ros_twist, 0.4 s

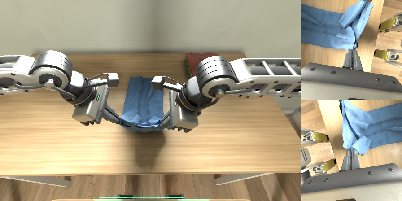R 302 -43 944, 1 37 -93, 100 -5 -1, 3. L 319 113 943, 1 -37 -93, -100 5 -3, 4. Base. Head 0 54. Camera 113 0 1324, 58 0 -81, 0 -100 0

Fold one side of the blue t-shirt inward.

right_twist: {linear: {x: -0.112, y: 0.007, z: -0.126}, angular: {x: -0.06, y: 0.01, z: 0.02}}
right_gripper: {position: 0.002}
left_twist: {linear: {x: -0.113, y: 0.004, z: -0.125}, angular: {x: 0.05, y: 0.01, z: 0.00}}
left_gripper: {position: 0.003}
cmd_vel: {linear: {x: 0.000, y: 0.000}, angular: {z: 0.000}}
head: {pan: 0.00, tilt: 0.00}
